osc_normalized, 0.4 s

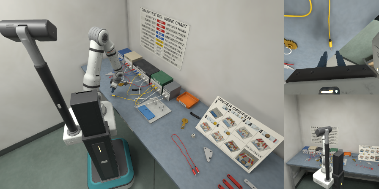R 312 -158 80, 15 30 -94, -89 46 0, 28. Base. Camera -780 -143 1015, 71 -19 -68, -25 -97 1

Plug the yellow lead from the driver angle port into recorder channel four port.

[0.022, 0.002, -0.202, 0.000, 0.000, 0.000, 0.50, 0.000, 0.000, 0.000]
